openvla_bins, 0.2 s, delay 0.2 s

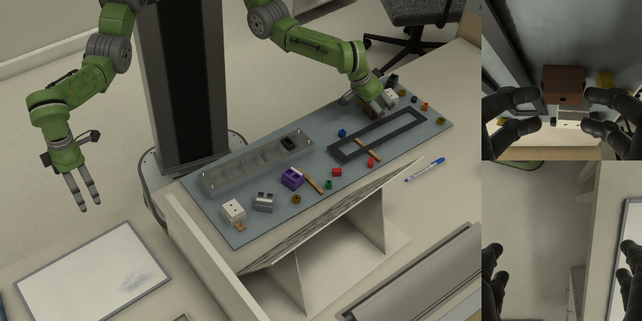R -403 59 1357, 2 67 74, 60 59 -55, 126, tips 18 -74 147, 18 74 147, -18 74 147, -18 -74 147. L 395 -163 1605, 47 40 79, -46 -65 60, 42, tips 18 29 131, 18 -29 131, -18 -29 131, -18 29 130. Base. Camera 1129, -2 -67 -74

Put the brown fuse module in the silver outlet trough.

128 128 128 128 128 128 255 128 128 128 128 128 128 128 128 128 128 128 128 128 128 128 128 128 128 60 128 125 128 128 132 128 128 131 128 128 125 128 128 128 128
